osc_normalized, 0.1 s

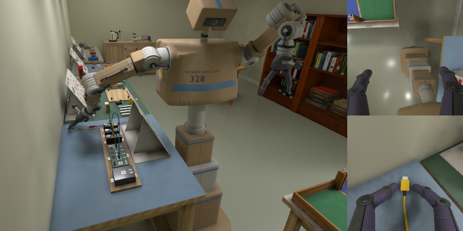R -326 -689 20, -38 -61 -70, -85 53 0, 26, tips 0 -22 146, 0 21 147. L 380 152 417, 0 0 -100, 0 -100 0, 126, tips 0 75 146, 0 -74 147. Base. Camera 1051 -572 705, -84 34 -43, 36 93 4

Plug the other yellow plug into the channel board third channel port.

[-0.001, -0.001, -0.011, 0.000, 0.000, 0.000, 0.59, 0.000, 0.000, 0.000, 0.000, 0.000, 0.000, 0.000, 0.000, 0.000, 0.000, 0.000, 0.000, -1.00, 0.000, 0.000, 0.000, 0.000, 0.000, 0.000, 0.000, 0.000, 0.000]
